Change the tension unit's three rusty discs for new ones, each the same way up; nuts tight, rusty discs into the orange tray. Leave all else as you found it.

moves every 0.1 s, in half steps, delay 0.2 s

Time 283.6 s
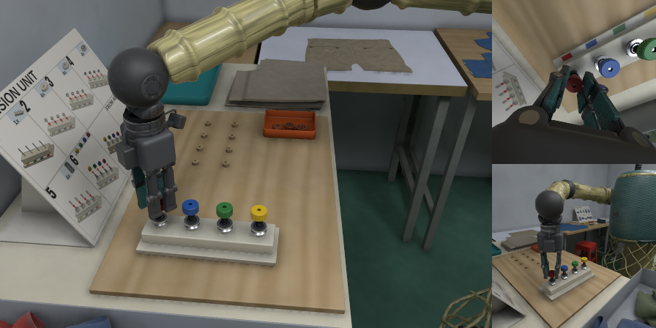C536 R460631406500600500556500417025e556555475

R502500499500604500500
R502500499500600500500e499494496
R500500500500586500500
R500500500500574500500
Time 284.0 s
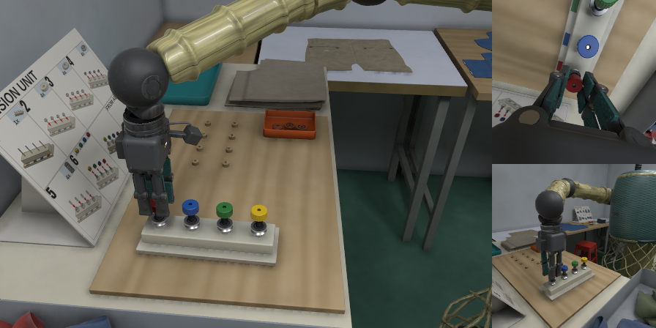C536 R460631406500600500481500402025e557553475

R499500498500568500500e501492496
R499500498500568500500
R499500498500568500500e498496494
R499500498500562500500
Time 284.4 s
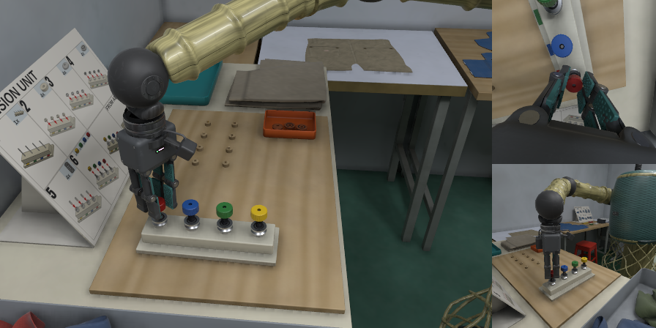C536 R460631406500600500432500427025e557551474

R500500500500498500500
R500500500500472500500
hold
R500500500500498500504
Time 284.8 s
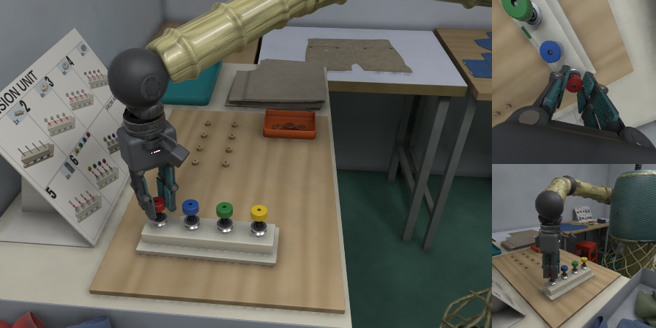C536 R460631406500600500420500440024e557550474

hold
R500500500500500500514
R500500500500500500513
hold
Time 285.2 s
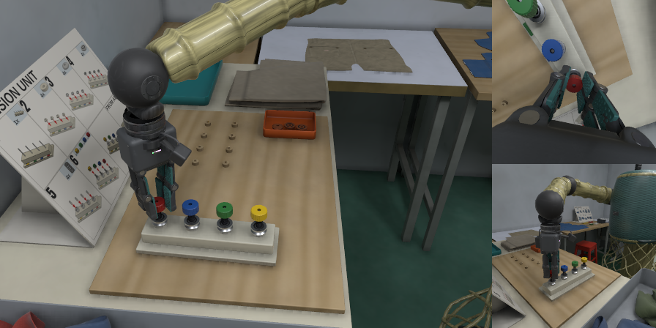C536 R460631406500600500420500439023e557550474

hold
hold
hold
R500480500
R502458499500500500540e504482507
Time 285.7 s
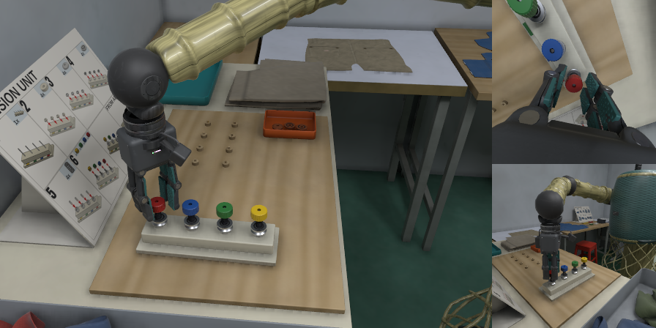C536 R460631406500600500420500439037e557550474

R511446503500500500540
R525446506500500500539
R548440512
R571436512e525442570
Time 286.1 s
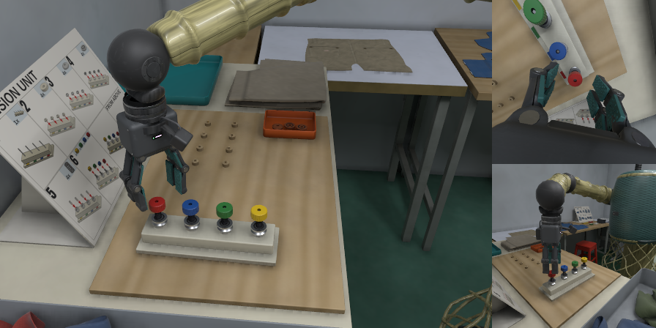C536 R462623406500600500420500439075e557546475

R583438515e528444573
R586442518e532446572
R582444519
R578446521
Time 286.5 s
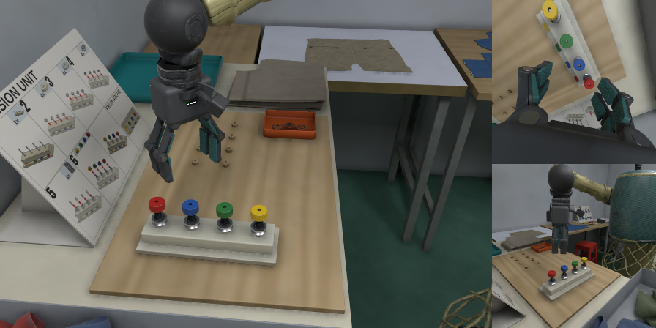C536 R477610409499600500420499439080e562533489

R567458518
R554472512e523478537
R536490507
R521504506
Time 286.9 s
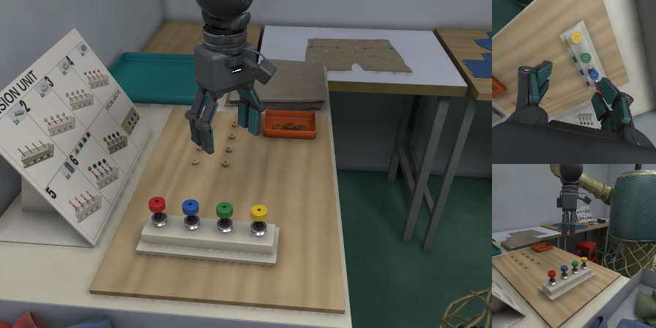C536 R492599413499600500421499439080e570522501

R509504503
R504502501499500498500
hold
hold
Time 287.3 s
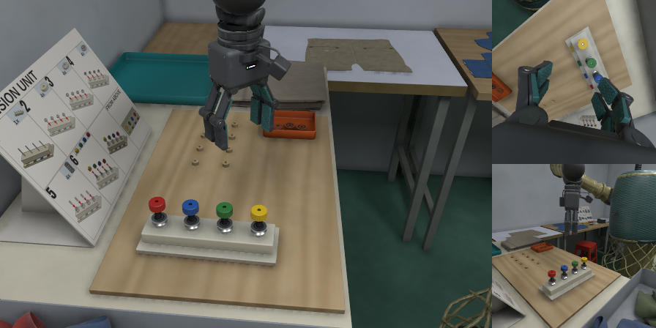C536 R497599414500600500420500439080e572520505

hold
hold
hold
hold
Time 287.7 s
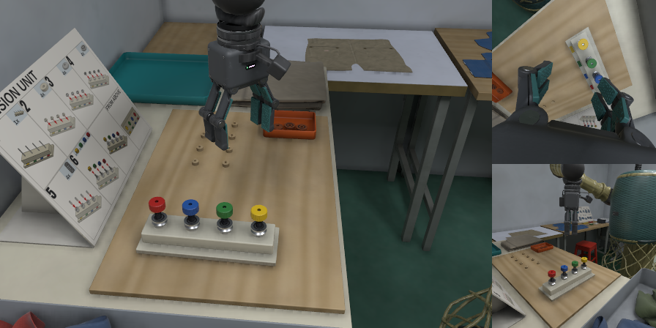C536 R497599414500600500420500439080e572521505

hold
hold
hold
hold
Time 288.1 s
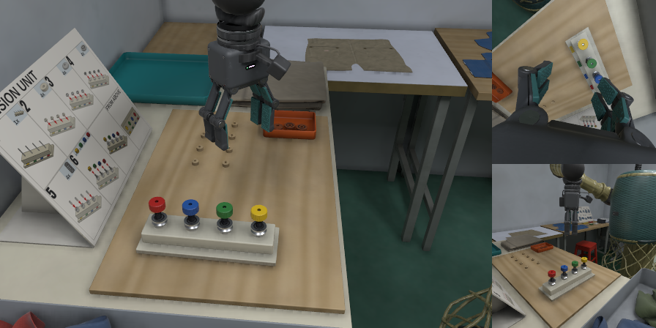C536 R497599414500600500420500439080e572521505

done
